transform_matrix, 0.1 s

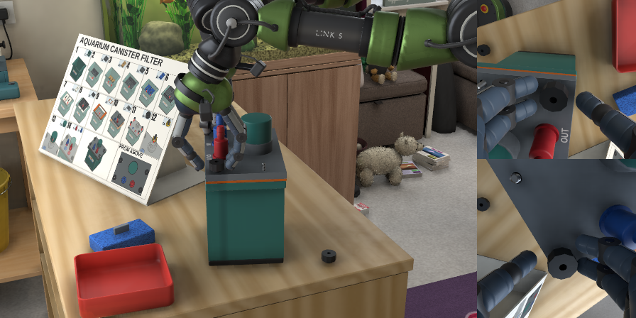R 707 -99 203, 7 10 -99, 30 95 12, 34, tips 0 -26 146, 12 25 147, -12 25 147. L 709 78 210, -12 -5 -99, 99 -1 -12, 34, tips 0 26 145, 12 -25 147, -12 -25 147. Base. Camera 666 1128 672, 0 -92 -40, -100 0 -2
right matrix: -0.952 0.297 0.073 0.707 0.303 0.948 0.100 -0.099 -0.039 0.117 -0.992 0.203; gripper: 0.034; thumb: 0.000 -0.026 0.146; index: 0.012 0.025 0.147; middle: -0.012 0.025 0.147
left matrix: 0.000 0.993 -0.121 0.709 0.999 -0.007 -0.052 0.078 -0.053 -0.121 -0.991 0.210; gripper: 0.034; thumb: 0.000 0.026 0.145; index: 0.012 -0.025 0.147; middle: -0.012 -0.025 0.147
base: 0.000 0.000 0.000

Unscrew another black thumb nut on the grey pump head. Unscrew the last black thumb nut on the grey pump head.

right matrix: -0.946 0.313 0.087 0.712 0.322 0.941 0.103 -0.099 -0.050 0.126 -0.991 0.207; gripper: 0.035; thumb: 0.000 -0.027 0.146; index: 0.012 0.026 0.146
left matrix: 0.022 0.992 -0.127 0.709 0.998 -0.029 -0.054 0.078 -0.058 -0.125 -0.990 0.208; index: 0.012 -0.025 0.146; middle: -0.012 -0.025 0.146
